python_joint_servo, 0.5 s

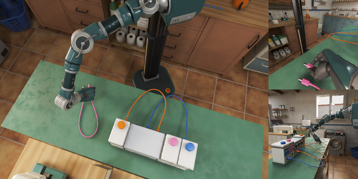R joints 58 79 -109 49 -42 97 62, 195 -564 926, -56 7 -83, 12 99 0, 3, tips 17 34 123, 16 60 124, 6 44 63, -10 42 56, -22 41 51. Torso joints 829. Base. Camera 695 -440 1945, -37 12 -92, 31 95 0
arm.servo_j([1.004, 1.380, -1.895, 0.849, -0.737, 1.687, 1.089])
arm.gripper.move(0.003)
arm.move_thumb(0.017, 0.034, 0.123)
arm.move_index(0.016, 0.060, 0.124)
arm.move_middle(0.006, 0.044, 0.063)
arm.move_ring(-0.010, 0.042, 0.056)
arm.move_little(-0.022, 0.041, 0.051)
torso.move(0.829)
base.move(0.000, 0.000, 0.000)

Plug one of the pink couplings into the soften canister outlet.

arm.servo_j([1.120, 1.472, -1.835, 0.986, -0.832, 1.752, 1.217])
arm.gripper.move(0.000)
arm.move_thumb(0.017, 0.049, 0.118)
arm.move_index(0.019, 0.044, 0.118)
arm.move_middle(0.006, 0.045, 0.061)
arm.move_ring(-0.010, 0.044, 0.055)
arm.move_little(-0.021, 0.042, 0.050)
